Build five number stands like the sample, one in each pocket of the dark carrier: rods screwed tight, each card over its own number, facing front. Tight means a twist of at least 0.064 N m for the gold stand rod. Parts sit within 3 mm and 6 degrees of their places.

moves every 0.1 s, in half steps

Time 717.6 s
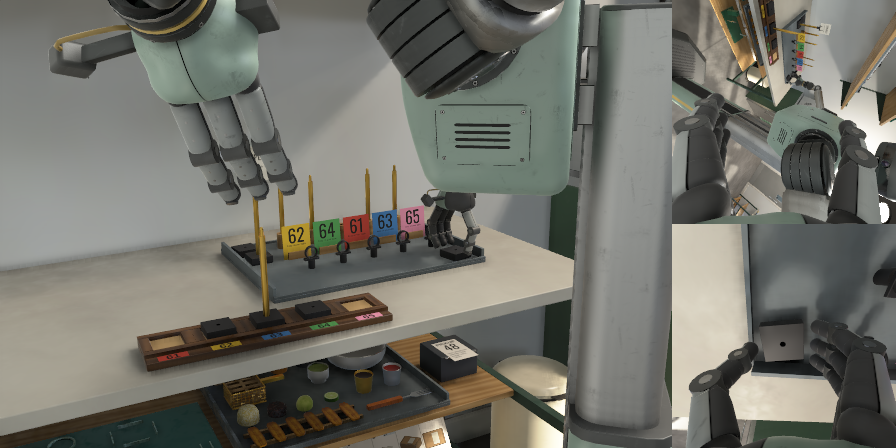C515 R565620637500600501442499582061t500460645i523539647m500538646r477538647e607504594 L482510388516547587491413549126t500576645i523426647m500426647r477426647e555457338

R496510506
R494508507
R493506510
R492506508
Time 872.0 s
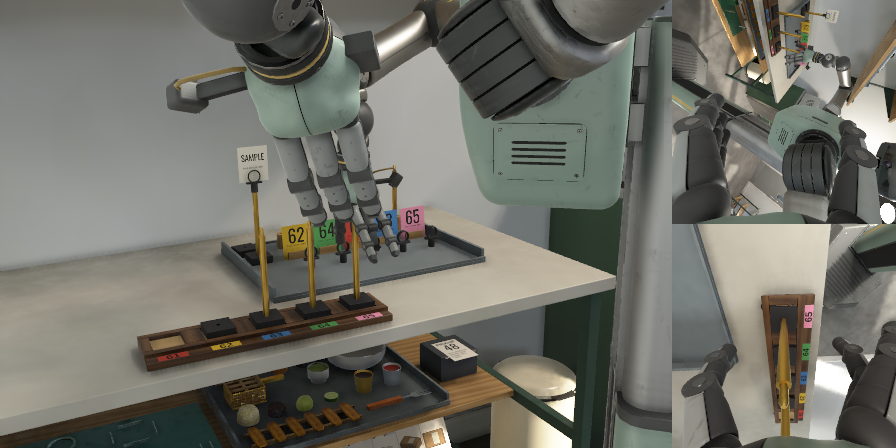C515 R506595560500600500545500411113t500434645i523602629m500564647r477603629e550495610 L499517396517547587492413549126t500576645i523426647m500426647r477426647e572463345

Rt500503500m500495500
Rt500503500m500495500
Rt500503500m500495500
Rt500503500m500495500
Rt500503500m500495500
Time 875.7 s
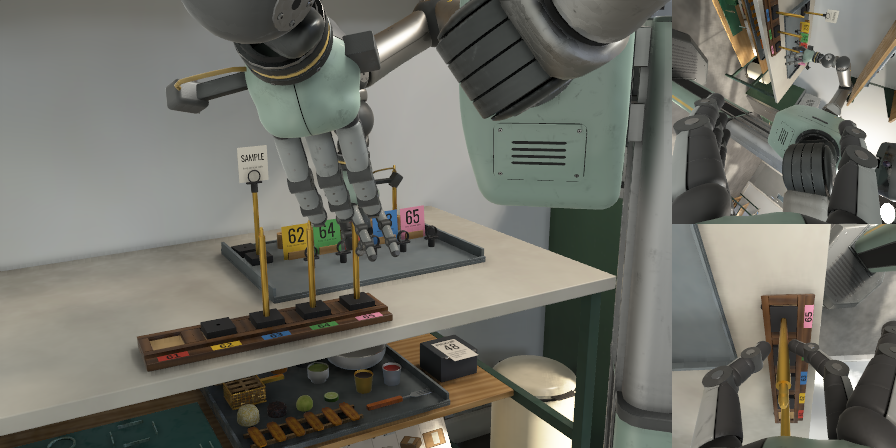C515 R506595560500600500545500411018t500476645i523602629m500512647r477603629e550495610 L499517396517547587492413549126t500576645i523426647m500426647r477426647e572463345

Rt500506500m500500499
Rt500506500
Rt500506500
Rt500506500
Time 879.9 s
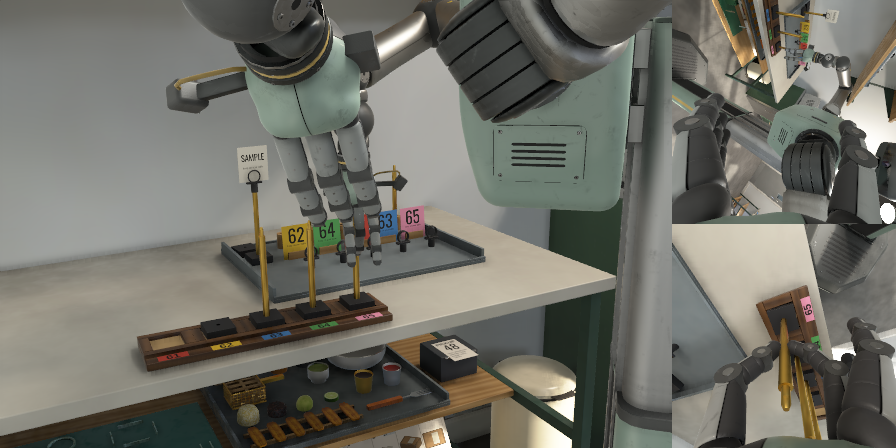C515 R506595560500600500516500401005t500489644i523577646m500511646r477578645e550495610 L499517396517547587492413549126t500576645i523426647m500426647r477426647e572463345

R501498502500512500500
R501498502500522500500
R503498501501532502500
R503498501501536502500e500496500
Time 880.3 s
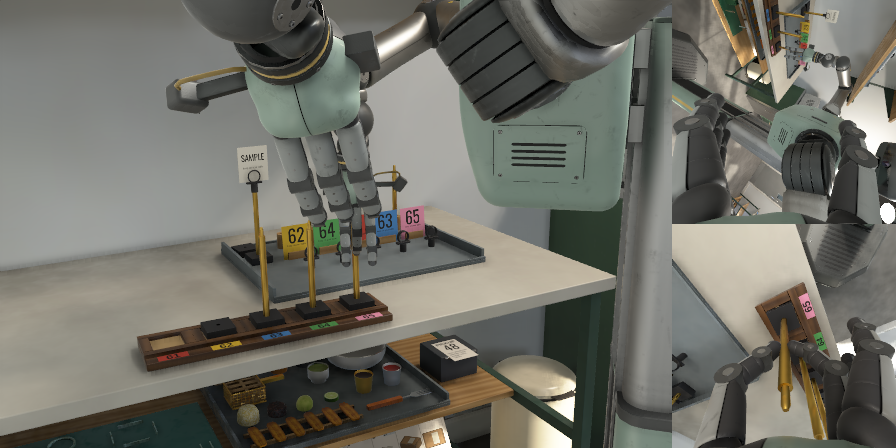C515 R506595560500600500502500400005t500489644i523577646m500511646r477578645e550496611 L499517396517547587492413549126t500576645i523426647m500426647r477426647e572463345

R503498501500530500500
R503498501500520500500
R502498499500512500500
R502500499500506500500
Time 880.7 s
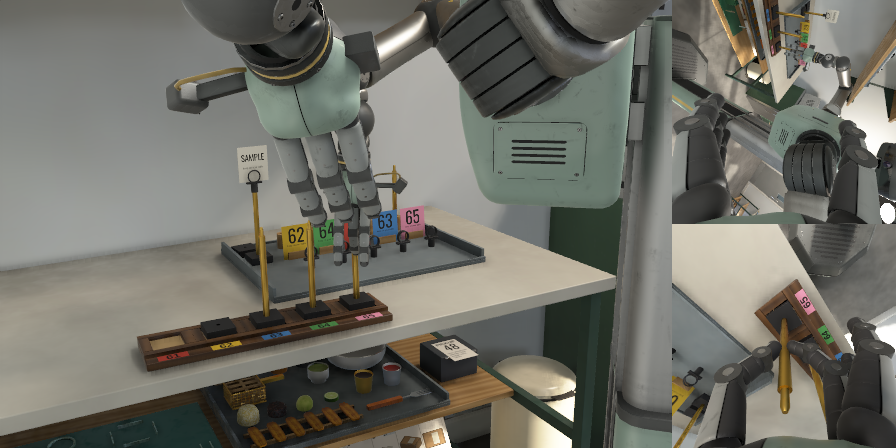C515 R506595560500600500485500401004t500489644i523577646m500510645r477578645e550495611 L499517396517547587492413549126t500576645i523426647m500426647r477426647e572463345

hold
hold
R503500501
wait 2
Rt500515493m500476487
Rt500499500m500499500
Rm500500501
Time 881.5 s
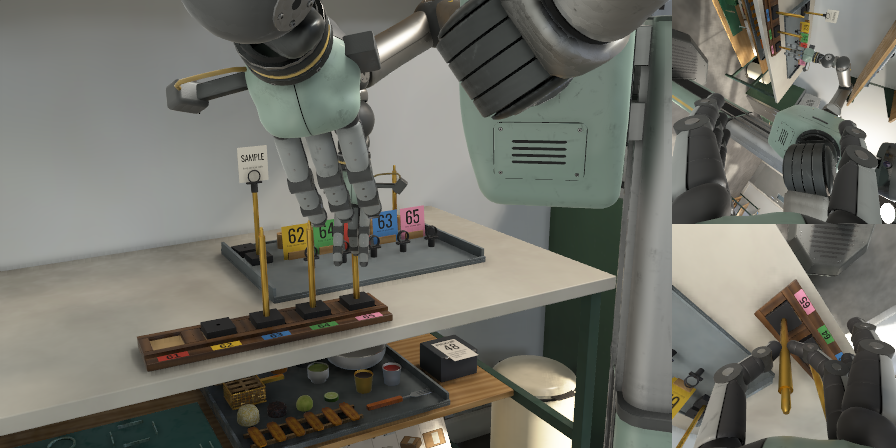C515 R506595560500600500485500401005t500488644i523577646m500511646r477578645e550495611 L499517396517547587492413549126t500576645i523426647m500426647r477426647e572463345

Rm500500499
Rt500500499m500500499
Rt500499500
Rt500495500i500502499m500503500r500502499
Rt500490500i500513493m500508500r500512494
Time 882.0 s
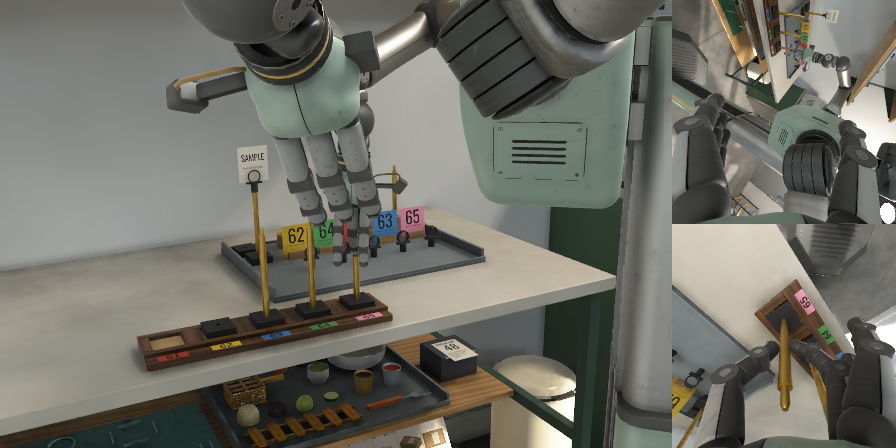C515 R506595560500600500485500401013t500484644i523578645m500515646r477579644e550495611 L499517396517547587492413549126t500576645i523426647m500426647r477426647e572463345

Rt500490500i500514492m500508500r500514492
Rt500494501i500514492r500514492
Ri500513491m500502501r500513491
Ri500511492r500511492
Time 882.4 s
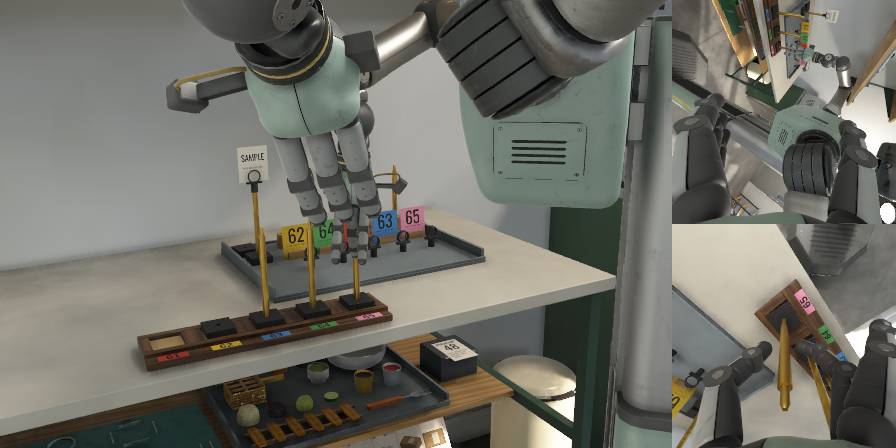C515 R506595560500600500485500401027t500477645i523596634m500521646r477597634e550495611 L499517396517547587492413549126t500576645i523426647m500426647r477426647e572463345

Ri500507494r500507494
Ri500504496
Ri500502498r500501499
Ri500504496
Ri500504496
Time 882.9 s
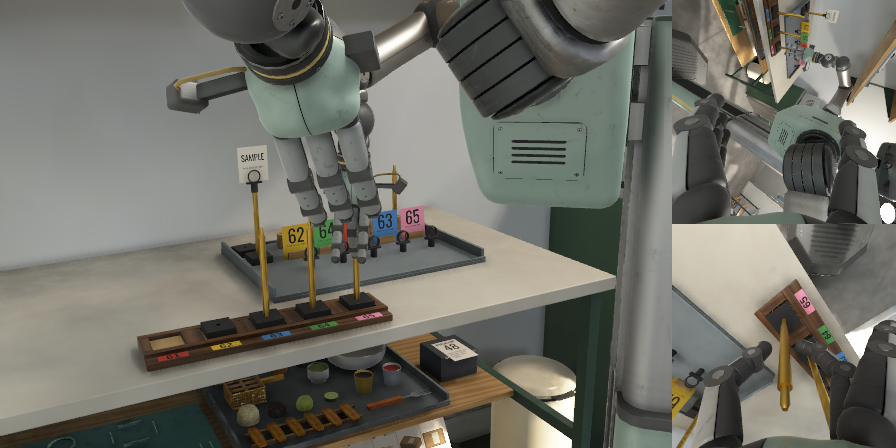C515 R506595560500600500485500401027t500477645i523599632m500521647r477600631e550495611 L499517396517547587492413549126t500576645i523426647m500426647r477426647e572463345

Rr500504496
R500498500r500503497
Rr500503497
Rr500502498
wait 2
Rt500504500i500504497m500496500r500503497
Rt500506500m500494500
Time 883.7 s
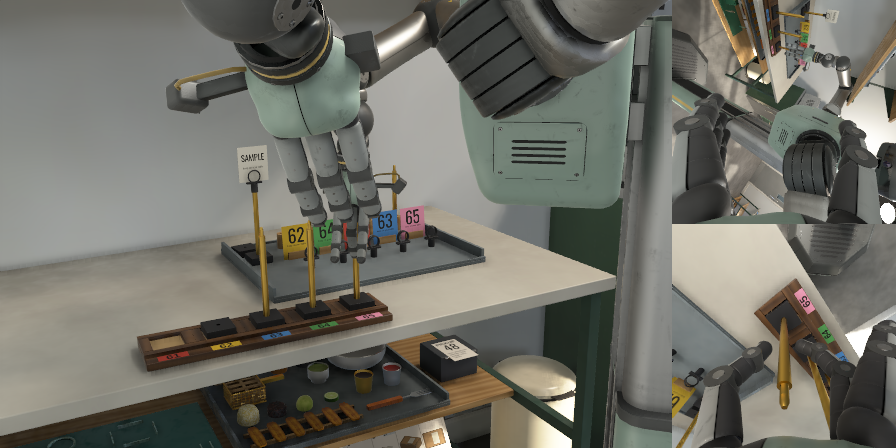C515 R506595560500600500485500401025t500477645i523599632m500521647r477599632e550495610 L499517396517547587492413549126t500576645i523426647m500426647r477426647e572463345

hold
Rt500506500m500494500
Rt500506500m500494500
Rt500506500m500494500
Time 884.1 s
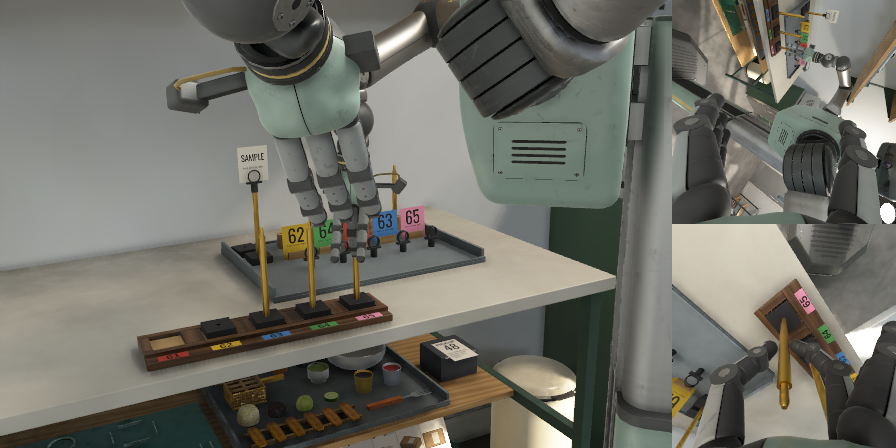C515 R506595560500600500485500401012t500484645i523603629m500514647r477599632e550495610 L499517396517547587492413549126t500576645i523426647m500426647r477426647e572463345

Rt500506500m500494500
Rt500506498i500499500m500490496r500503497
Rt500517491i500496503m500473484r500501499
Rt500528483i500494505m500459470r500498502
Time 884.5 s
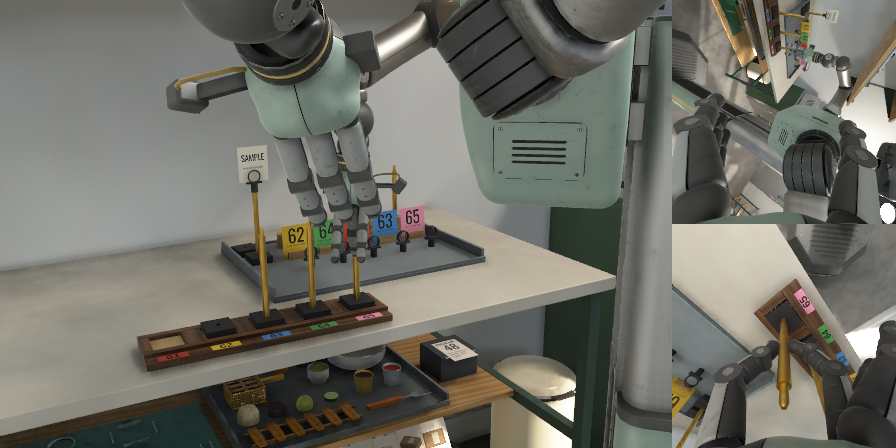C515 R506595560500600500485500401006t500487645i523600631m500511647r477598633e550495610 L499517396517547587492413549126t500576645i523426647m500426647r477426647e572463345

Rt500530480i500494505m500456466r500495504
Rt500531481i500494505r500494504
Ri500494505m500456467r500494504
Rt500529482i500493504r500495504
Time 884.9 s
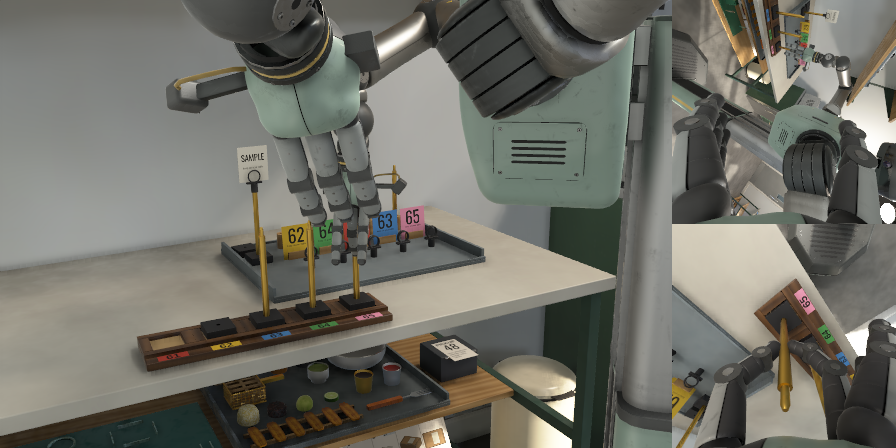C515 R506595560500600500485500401005t500488644i523593637m500511646r477591638e550495610 L499517396517547587492413549126t500576645i523426647m500426647r477426647e572463345

Ri500493504r500493504
Ri500493504
R502500499i500493504r500496502
R502502499i500493504r500496502
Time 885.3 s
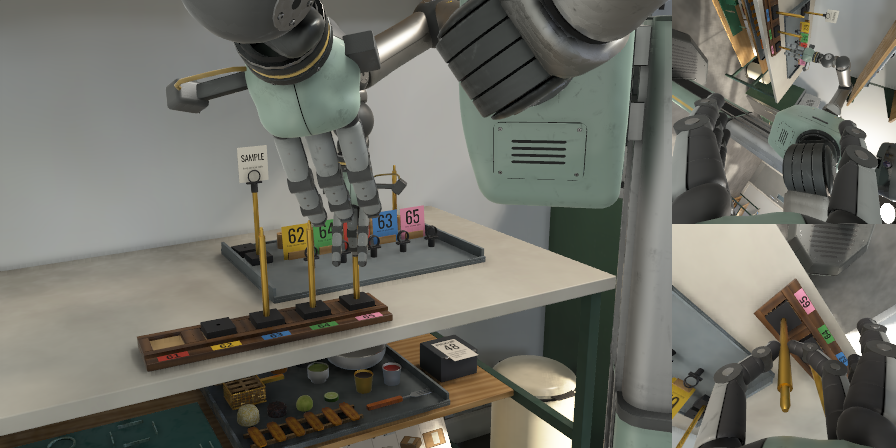C515 R506595560500600500485500401005t500488644i523584642m500510646r477585642e550495610 L499517396517547587492413549126t500576645i523426647m500426647r477426647e572463345

R503504501i500493504r500495502
R503506501
R503508501i500496501r500496502
R503512501
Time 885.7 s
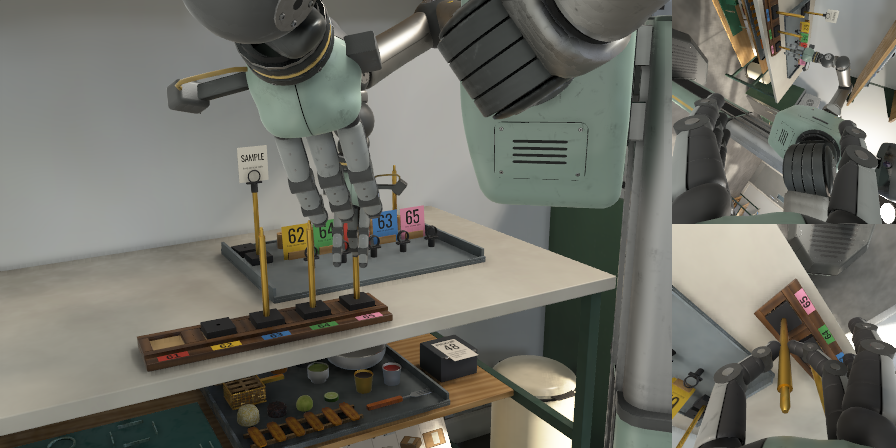C515 R506596560500600500485500401004t500488644i523578645m500511646r477579644e550496611 L499517396517547587492413549126t500576645i523426647m500426647r477426647e572463345

R502512499
R502514499
hold
R503514501
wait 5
R503518503t500516492m500475487
R502520505t500499500m500499500
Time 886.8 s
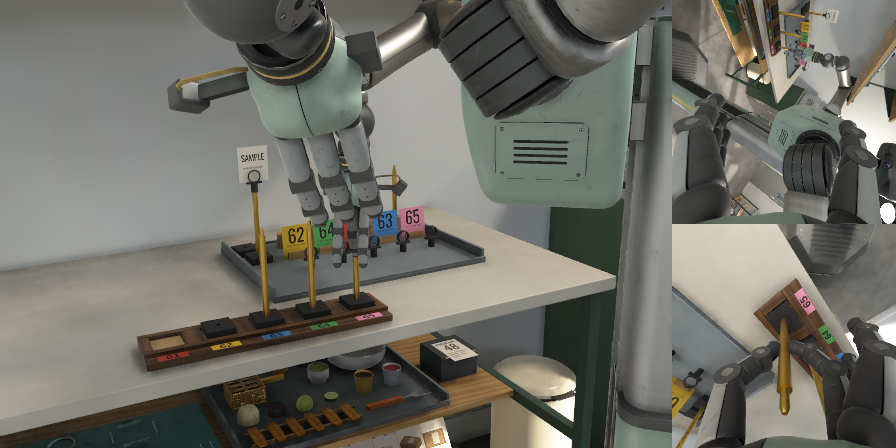C515 R506596560499600500485500401005t500488644i523577645m500510646r477578645e550496611 L499517395517547587492413549126t500576645i523426647m500426647r477426647e572463345

R502518504499502498500m500500501
R502512504t500499500
R501500502m500499499
R503494501t500499500i500502499m500500499r500502499
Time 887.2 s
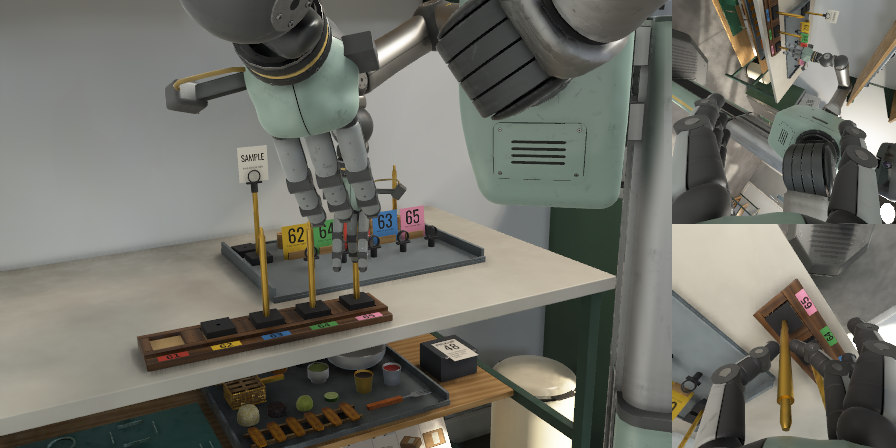C515 R506598560500600499484499401010t500486644i523577645m500513647r477578645e550497611 L499517396517547587492413549126t500576645i523426647m500426647r477426647e572463345

R503494501t500495500i500506497m500504499r500506497
Rt500489501i500515492m500509499r500514492
Rt500489501i500514492m500512499r500515491
Ri500515490m500508500r500513491
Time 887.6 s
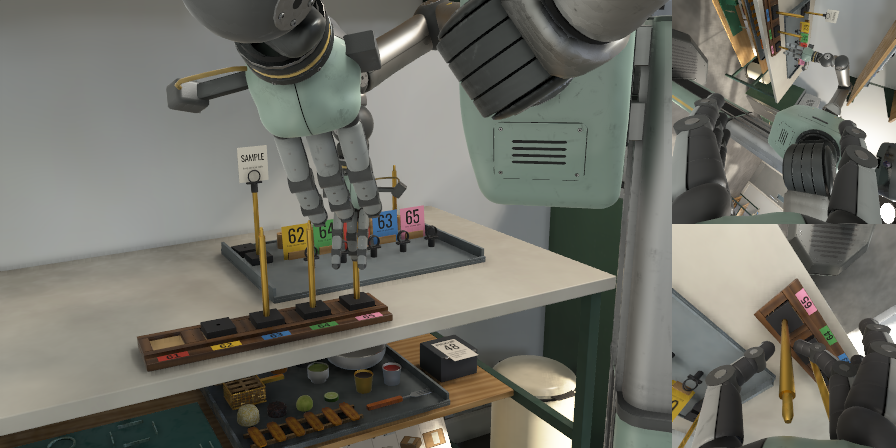C515 R506597560500600499484499401025t500478645i523589639m500521646r477590639e550496611 L499517396517547587492413549126t500576645i523426647m500426647r477426647e572463345

Rt500496500i500509494m500503500r500511492
Ri500506496r500508494
R502498499500498500500i500504498r500505496
R502498499500492500500i500504497r500502498
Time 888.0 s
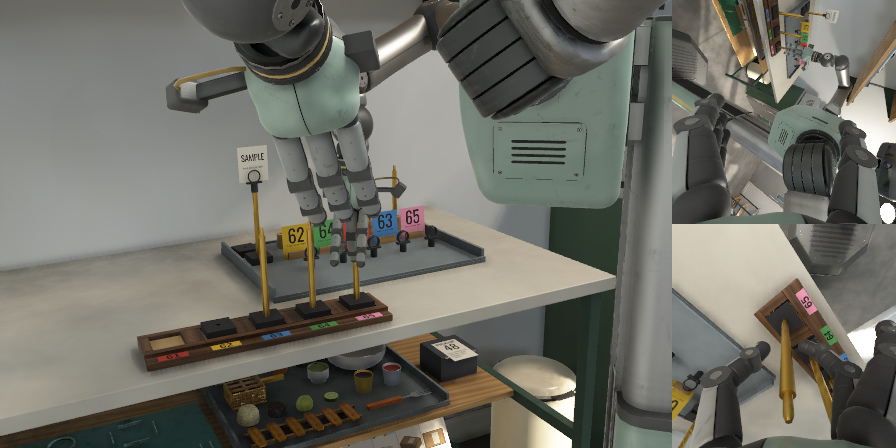C515 R506597560500600499484499401032t500475645i523599632m500524646r477602630e550496611 L499517396517547587492413549126t500576645i523426647m500426647r477426647e572463345

R502496499501482502500i500503497
R502496499501466502500r500502498
R500494500500452500500
R498494496500438500500i500502498e492488497
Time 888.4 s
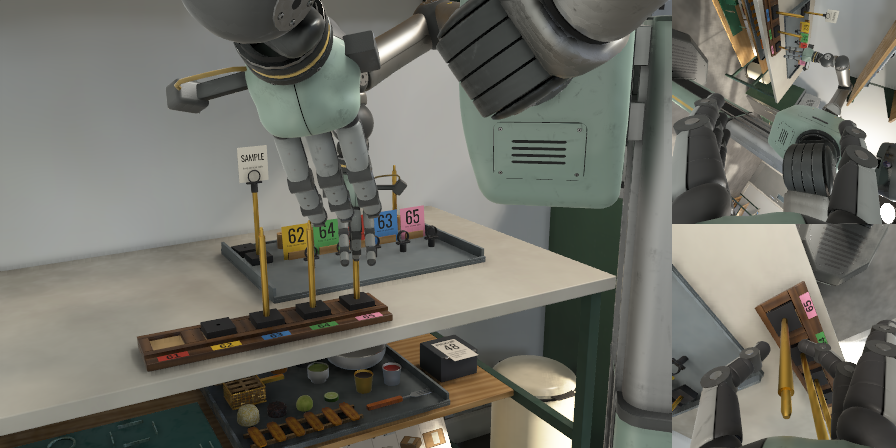C515 R506596560500600500508500400032t500475645i523598633m500524646r477600631e550496610 L499517396517547587492413549126t500576645i523426647m500426647r477426647e572463345

R493494494501434502500
R478494486501454502500i500502498r500503497
R463496479500476500500i500505496
R455498476500486500500
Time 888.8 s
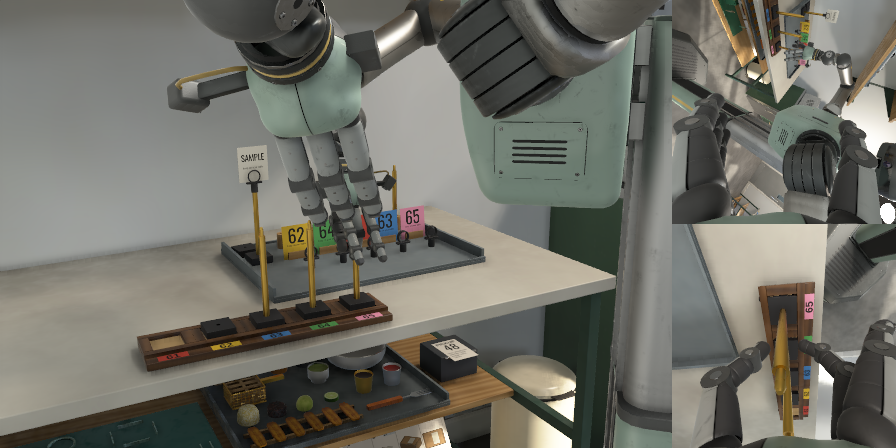C515 R501595557499600500542500409032t500475645i523597634m500524646r477601631e544494608 L499517396517547587492413549126t500576645i523426647m500426647r477426647e572463345

R452498475500488500500
R455498476500488500500
R457498477500486500500i500502498
R465500480501480502500
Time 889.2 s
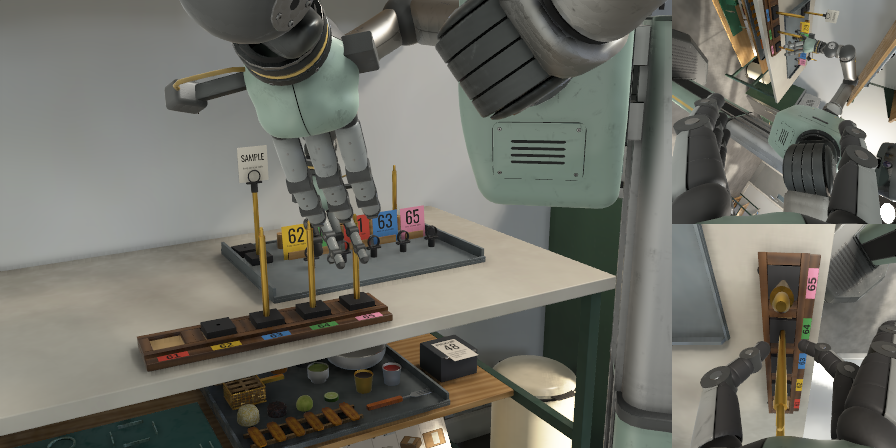C515 R490595552500600500551500414032t500475645i523601630m500524646r477600631e534493603 L499517396517547587492413549126t500576645i523426647m500426647r477426647e572463345

R474500485501478502500
R483500492498482501500i500502498e484492488
R492500497498488501500
R496500500i500503497
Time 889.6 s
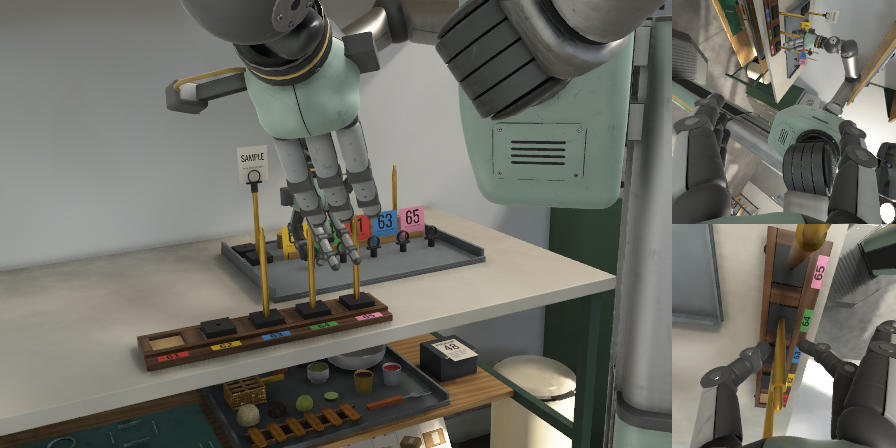C515 R486595550500600500562500422032t500475645i523600631m500524646r477600631e529492600 L499517396517547587492413549126t500576645i523426647m500426647r477426647e572463345

R498498501500498500500
hold
hold
hold
R504498505
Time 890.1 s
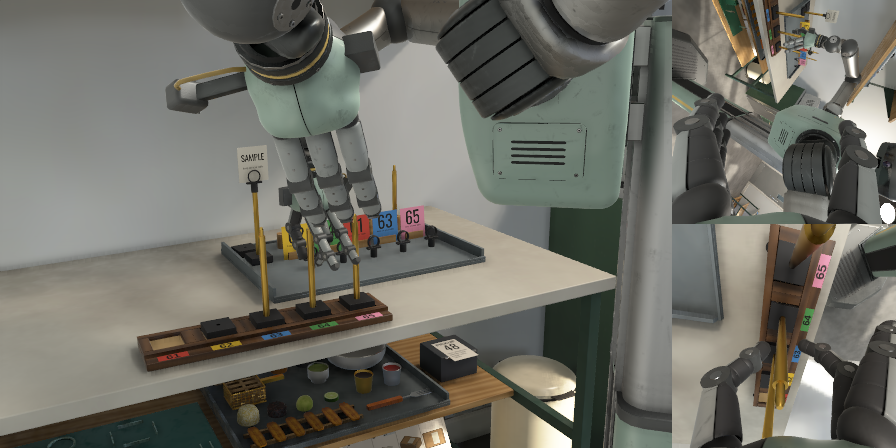C515 R485595550500600500563500422032t500475645i523601631m500524646r477600631e529492600 L499517396517547587492413549126t500576645i523426647m500426647r477426647e572463345

R503498507
hold
hold
R503500501
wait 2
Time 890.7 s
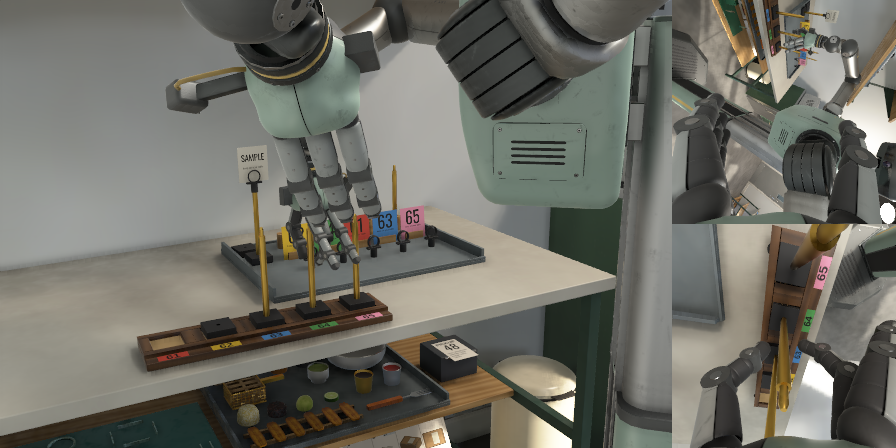C515 R485595551500600500563500422032t500475645i523601631m500524646r477600631e530492600 L499517396517547587492413549126t500576645i523426647m500426647r477426647e572463345

hold
Rt500503500i500502498m500498500r500502498
Rt500505500m500496500
hold
Rt500505500m500496500
Rt500504500m500496500
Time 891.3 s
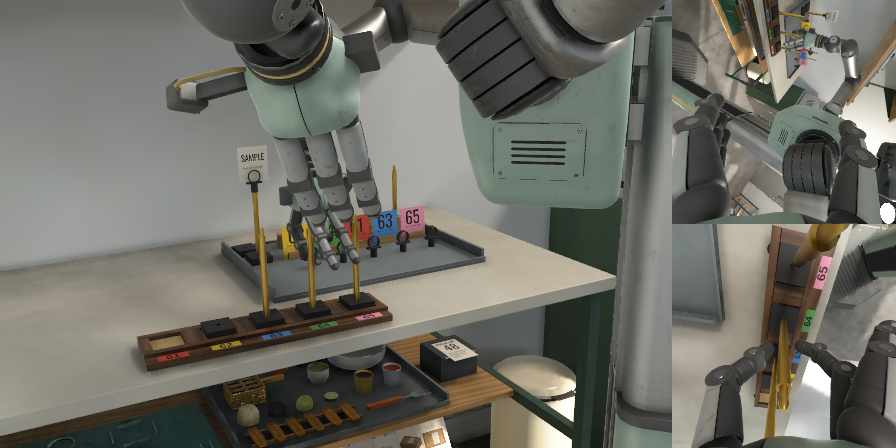C515 R485595551500600500563500422022t500480645i523600632m500520646r477600632e530492600 L499517396517547587492413549126t500576645i523426647m500426647r477426647e572463345

Rt500504500
Rt500504500m500496500
Rt500504500m500496500
Rt500504500
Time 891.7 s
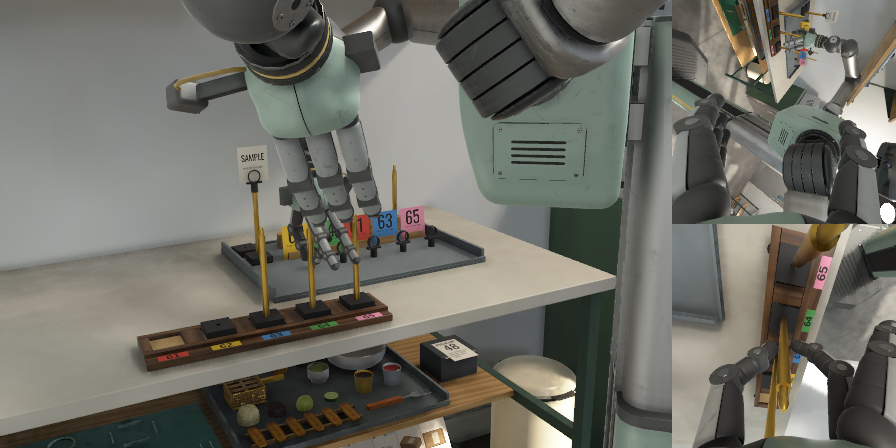C515 R485595551500600500563500422014t500484645i523600632m500515646r477600632e530492600 L499517396517547587492413549126t500576645i523426647m500426647r477426647e572463345

Rt500504500m500496500
Rt500504500m500496500
Rt500499500
Rt500501500m500499500
Rt500512495i500501499m500483492r500501499
Rt500524487i500498501m500467480r500499501
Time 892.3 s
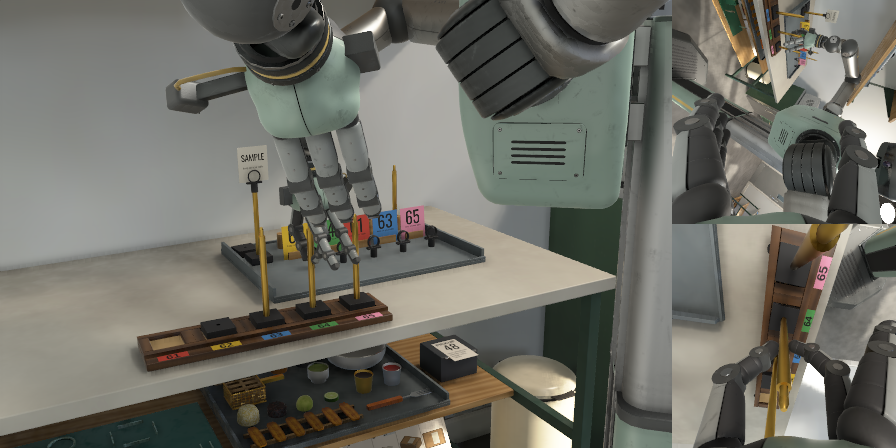C515 R485595551500600500563500422008t500486645i523600632m500512646r477599632e530492600 L499517396517547587492413549126t500576645i523426647m500426647r477426647e572463345

Rt500531480i500495504m500458469r500495504
Rt500530481i500494504m500459470r500494505
Ri500496503r500494505
Ri500498502r500494504
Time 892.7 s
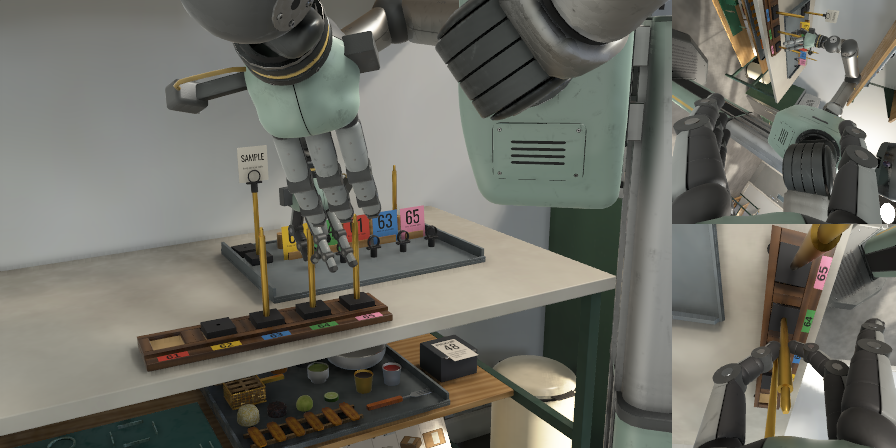C515 R485596551500600500563500422005t500488644i523590639m500511645r477594637e530492600 L499517396517547587492413549126t500576645i523426647m500426647r477426647e572463345

Rt500529483
hold
R503498501501504502500i500499500
R503498501501514502500i500498501r500503498
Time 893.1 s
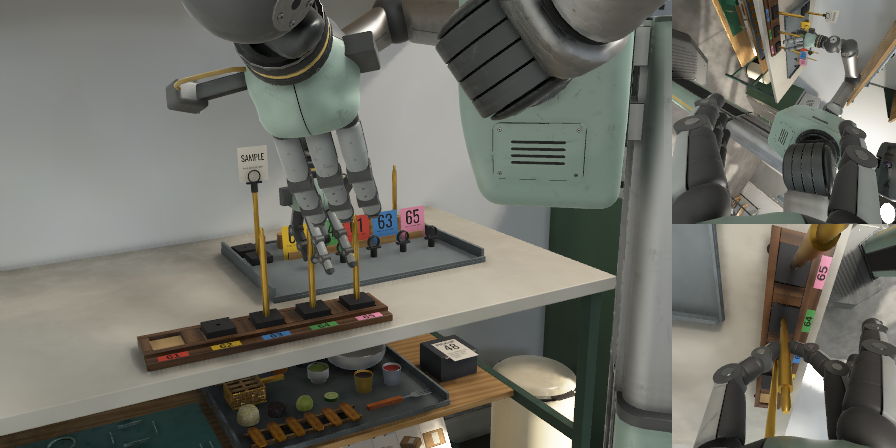C515 R485596551499600500562500421005t500488644i523589640m500511645r477585643e530492600 L499517396517547587492413549126t500576645i523426647m500426647r477426647e572463345

R503498501500526500500i500496502
R501498502500536500500i500495503
R502498504500534500500
R501498502500524500500i500496502
